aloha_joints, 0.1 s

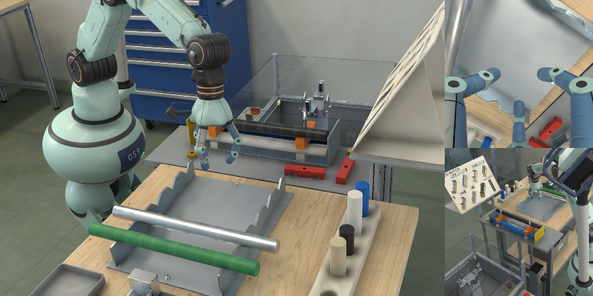R joints 25 31 77 -8 61 -110, 517 -283 1038, 0 -19 -98, 2 98 -19, 57, tips 0 -37 147, 32 18 147, -32 19 146. Torso joints 277. Base. Camera 1054 -1213 1687, -41 76 -50, 90 42 -11
[0.429, 0.538, 1.337, -0.132, 1.066, -1.919, 0.40, 0.000, -0.037, 0.147, 0.032, 0.018, 0.147, -0.032, 0.019, 0.146, 0.277, 0.000, 0.000, 0.000]

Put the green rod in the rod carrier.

[0.502, 0.608, 1.228, -0.172, 1.076, -1.981, 0.41, 0.000, -0.037, 0.147, 0.032, 0.018, 0.146, -0.032, 0.019, 0.146, 0.277, 0.000, 0.000, 0.000]
